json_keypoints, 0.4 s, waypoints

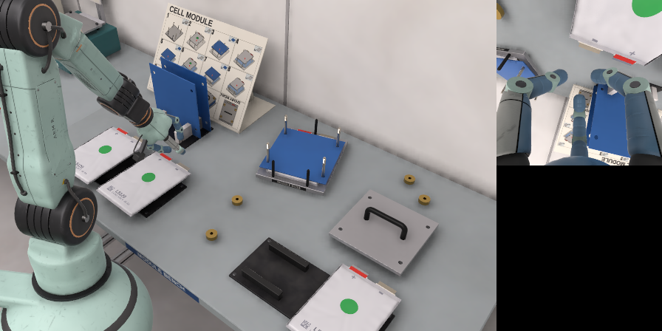R 351 -127 125, 39 -33 -86, 70 72 4, 36, tips 0 -26 147, 22 13 146, -22 13 146. Base. Camera -670 -507 991, 74 13 -66, 16 -99 -2
{"arm": {"points": [303.5, -87.7, 227.8, 331.2, -147.3, 123.6, 369.9, -107.5, 126.0], "thumb": [0.0, -25.7, 146.6], "index": [22.3, 12.7, 146.5], "middle": [-22.3, 13.2, 146.4]}, "base": [0.0, 0.0, 0.000]}

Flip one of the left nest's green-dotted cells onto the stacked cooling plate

{"arm": {"points": [292.1, 41.1, 213.2, 329.6, -42.6, 131.1, 348.7, 4.8, 110.1], "thumb": [0.0, -25.5, 146.4], "index": [22.1, 12.9, 146.5], "middle": [-22.3, 13.3, 146.4]}, "base": [0.1, -0.1, 0.000]}
